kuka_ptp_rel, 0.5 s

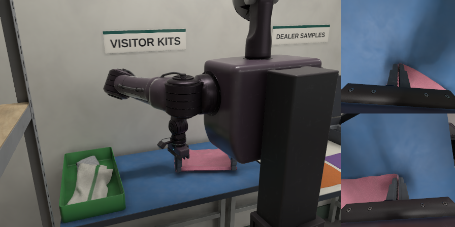R joints 90 36 -122 122 -62 -18 103, 330 -136 23, 3 -1 -100, -93 36 -3, 2. L joints 92 26 -120 104 -61 -8 83, 418 95 24, 4 0 -100, 99 12 4, 3. Torso joints 748. Base. Camera -578 525 628, 88 -36 -30, -38 -92 -3

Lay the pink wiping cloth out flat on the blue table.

R: PTP_REL {A1 7.59, A2 0.01, A3 4.36, A4 3.01, A5 -5.20, A6 8.98, A7 1.78}
R: GRIP(3.2)
L: PTP_REL {A1 7.16, A2 3.69, A3 2.19, A4 4.74, A5 -4.10, A6 6.14, A7 -0.35}
L: GRIP(4.2)
SET_torso({t1 -1.3})
